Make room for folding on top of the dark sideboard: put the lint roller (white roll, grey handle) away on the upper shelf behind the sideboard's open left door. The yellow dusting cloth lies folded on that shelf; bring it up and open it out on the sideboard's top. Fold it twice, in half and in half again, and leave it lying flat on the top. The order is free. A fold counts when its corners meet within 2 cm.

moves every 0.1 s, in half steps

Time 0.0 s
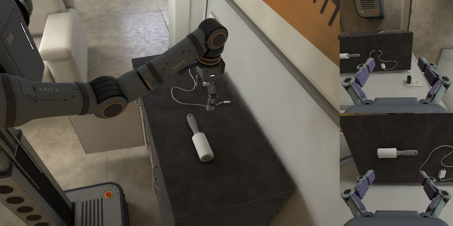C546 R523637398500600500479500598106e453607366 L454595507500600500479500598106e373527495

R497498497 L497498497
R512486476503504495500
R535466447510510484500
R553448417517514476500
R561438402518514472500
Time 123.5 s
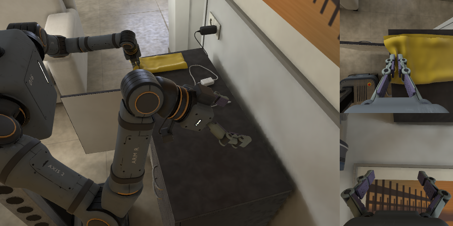C546 R531597337583553518479501598106e457641305 L449689520502588547597487521006e367647494

L515462504
L533424509498502499500
L555398512499504496500
L567396514498506491500
L579408515501506490500
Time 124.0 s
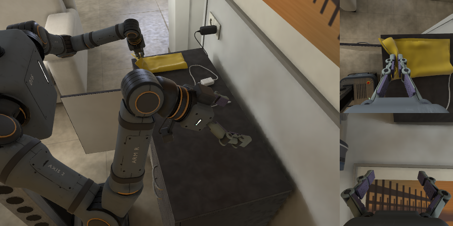C546 R531598337583553518479501598106e457641305 L457675522505589546597485520006e376647495

L590422520503504490500
L602446523
L610468523504502499500
L614494522502498509500
L613518520501496519500
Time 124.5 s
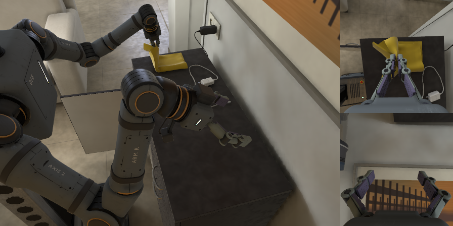C546 R531597337583553518479501598106e457641305 L479665527507589545597483519006e405651483

L606542516501496521500
L596560513502498517500
L582570511504500509500
L568570510
L552564508504502499500
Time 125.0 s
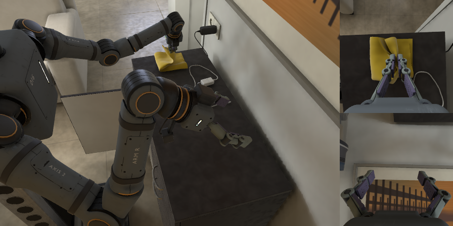C546 R531598337583553518479501598106e457641305 L499677531495589545598495521006e429639471

L540556506
L524538502
hold
L500504500
hold
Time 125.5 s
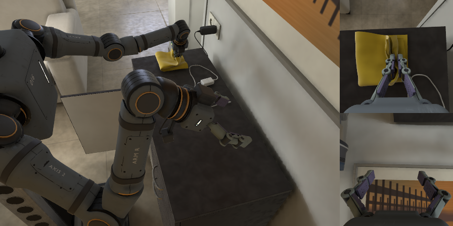C546 R531598337583553518479501598106e457641305 L505684532496589546598494521006e434633469

hold
hold
L496500499
hold
L496500499
hold
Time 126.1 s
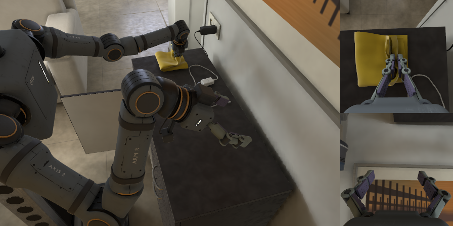C546 R531598337583553518479500598106e457641305 L505685532496589546598493520006e434633469

hold
L497498497
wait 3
L502486501500504500500
L507478504500506500500
L515480506503508497500
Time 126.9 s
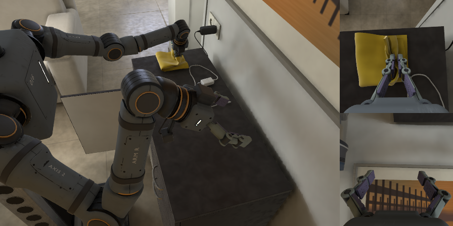C546 R531597337583553518479501598106e457641305 L506684532497589546598494519006e434632469

L517494507503510495500
L512510503504508493500
L506518502
L500516500
L496508499501502498500
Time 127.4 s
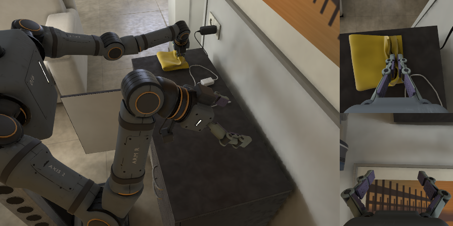C546 R531598337583553518479501598106e457641305 L509685533502588548598490514006e434632469

hold
hold
hold
L496498499
hold
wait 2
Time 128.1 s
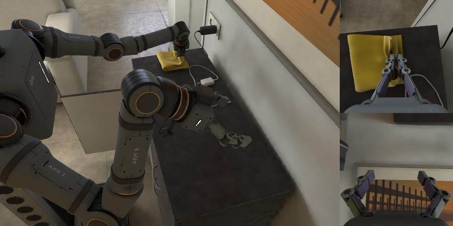C546 R531598337583553518479501598106e457641305 L509686533503588548599489513006e434633469

hold
hold
hold
L497496497
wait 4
L496500499500500500510
L498500499501500498500
L502498501501500496524
L504496499
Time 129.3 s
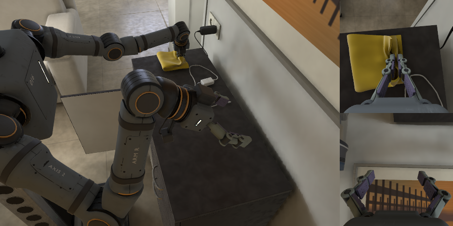C546 R531597337583553518479500598106e457641305 L509686533503588548598489514006e434633469

L506486500501502496500
L504452499
L502414501499500502500
L494386498499498504500
L490382497498496506500
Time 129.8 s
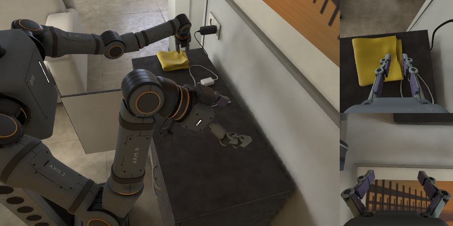C546 R531598337583553518479501598106e457641305 L511677534504587548598488513030e435630470

L488414497
hold
L494486500499500502500
hold
hold
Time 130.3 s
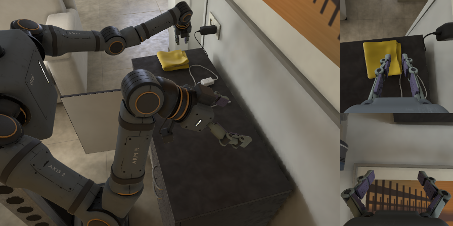C546 R531598337583553518479501598106e457641305 L510664533502588548599490514030e436626470

hold
L486506513484482483503
L477514531469464467504
L469520546457450453500
L466522549453446450500
